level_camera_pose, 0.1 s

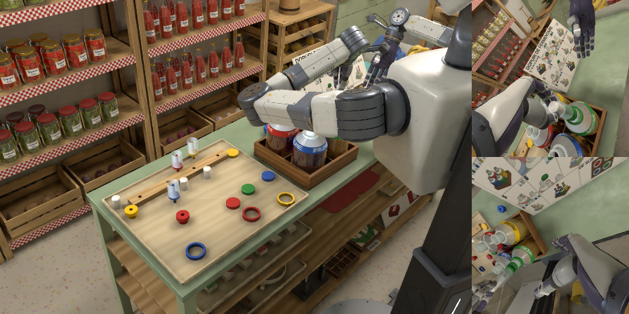R 489 693 1407, -48 33 -81, -1 92 39, 96, tips 15 -12 123, 21 106 124, 4 106 125, -13 107 122, -28 104 102. L 344 664 1263, 1 100 3, 3 2 -100, 17, tips 15 -26 124, 24 -60 125, 7 -57 125, -10 -43 56, -22 -42 51. Base. Camera 963, 0 61 80, 100 0 0
R622673602452533419499592539096t500500500i500500500m500500500r500500500l500500500 L586666566501600503503502400017t500500500i500500500m500500500r500500500l500500500 B500500500

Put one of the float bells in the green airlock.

L586666566501600502503502400003t501490498i499505499m499504498r500501500
